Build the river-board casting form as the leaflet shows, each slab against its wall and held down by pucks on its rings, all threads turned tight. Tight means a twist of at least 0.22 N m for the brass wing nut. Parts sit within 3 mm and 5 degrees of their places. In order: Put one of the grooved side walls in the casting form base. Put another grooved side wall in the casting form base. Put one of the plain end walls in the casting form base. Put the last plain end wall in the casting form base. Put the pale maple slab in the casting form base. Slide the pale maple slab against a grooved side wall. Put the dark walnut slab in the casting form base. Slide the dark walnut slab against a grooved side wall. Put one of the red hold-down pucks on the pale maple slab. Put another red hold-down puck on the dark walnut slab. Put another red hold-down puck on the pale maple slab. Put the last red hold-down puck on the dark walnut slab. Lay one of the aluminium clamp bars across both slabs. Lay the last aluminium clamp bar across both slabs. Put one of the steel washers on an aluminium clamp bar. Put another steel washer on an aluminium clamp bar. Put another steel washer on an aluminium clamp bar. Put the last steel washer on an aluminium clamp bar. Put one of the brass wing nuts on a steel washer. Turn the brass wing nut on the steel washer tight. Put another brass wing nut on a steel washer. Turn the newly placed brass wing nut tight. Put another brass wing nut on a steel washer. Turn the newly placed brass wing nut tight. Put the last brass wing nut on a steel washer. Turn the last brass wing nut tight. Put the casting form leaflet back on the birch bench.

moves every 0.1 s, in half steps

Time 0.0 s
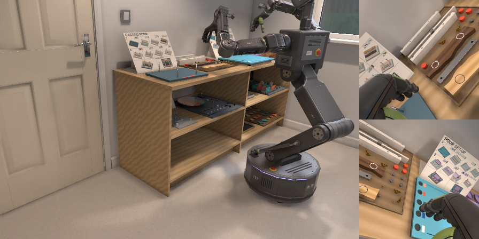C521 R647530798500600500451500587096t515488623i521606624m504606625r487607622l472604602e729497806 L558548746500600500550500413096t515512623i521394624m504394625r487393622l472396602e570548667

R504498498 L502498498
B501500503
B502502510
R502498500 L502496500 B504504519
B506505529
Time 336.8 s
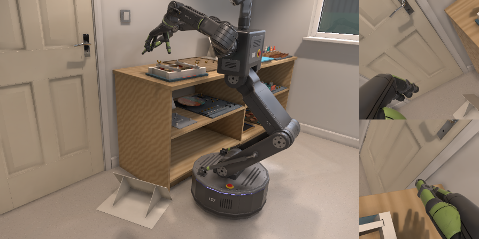C521 R463573734500600499400500508026t559602575i526639602m505647608r482643600l459619589e559520762 L477547610500600500584500445096t515512623i521394624m504394625r487393622l472396602e545522545

Rt493478512i490447526m499432515r502455521l501485510
Rt482465511i493424518m501404483r505412503l510441513
Rt471456501i497433505m502422455r507410465l517421483
Rt472465495r506444446l515438464
Rt480476494m501492478r503483460l510475460
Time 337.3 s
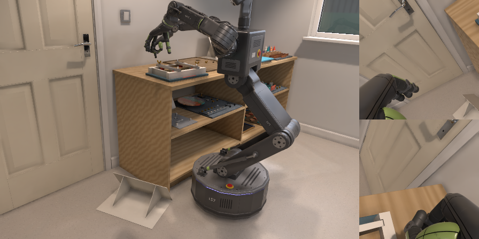C521 R463573734500600499400500508000t532557585i517551626m506545583r490542581l474541580e559520763 L477547610500600500584500445096t515512623i521394624m504394625r487393622l472396602e545522545

Rt491489498m500498493l504497481
Rt494497496i500498499m500500496
R502506500t498499497r500500499l501500498
R504518498t499499498
R506528499t499498498i500499500
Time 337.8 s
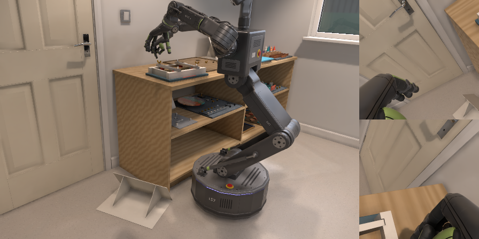C521 R463575734500600499400500508000t522545581i517548624m506544575r490540566l478538560e558521763 L477547610500600500584500445096t515512623i521394624m504394625r487393622l472396602e545522545

R504528500t499499499i500500501
R502524500e500506500
R502518500e498502498
R503510508
R504504523
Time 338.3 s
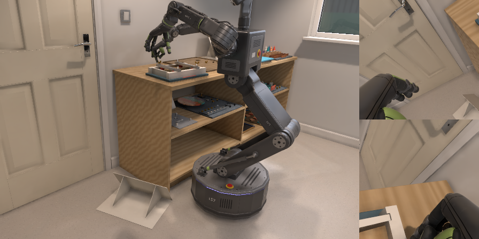C521 R464581734500600499400500508000t521544580i517547624m506544575r490540566l478538560e558523763 L476547610500600500584500445096t515512623i521394624m504394625r487393622l472396602e545522545

R510500533
R523498531
R532498524
R537498508
R537498490
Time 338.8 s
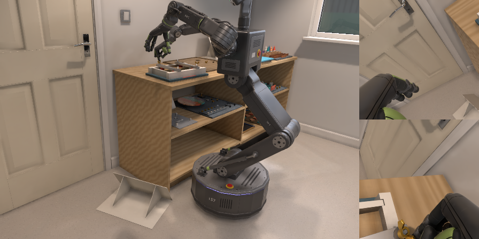C521 R469581740499600499400499508000t521544580i517549625m506544575r490540566l478538560e564523769 L476547611500600500584500445096t515512623i521394624m504394625r487393622l472396602e545522545

R529498477i500498499
R516498467e497484492
R502498464
R488498466
R475500475i500501500
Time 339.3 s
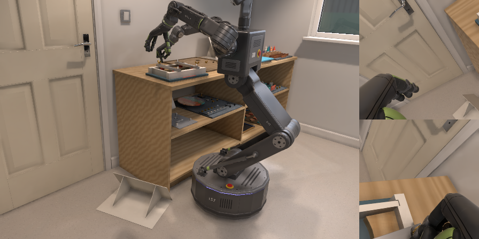C521 R471581732500600499400500508000t521544580i518545623m506544575r490540566l478538560e563520767 L477547610500600500583500445096t515512623i521394624m504394625r487393622l472396602e545522545

R469500491
R467498506
R472498521
R482498532500500502500i499503501
R496498538i499504502
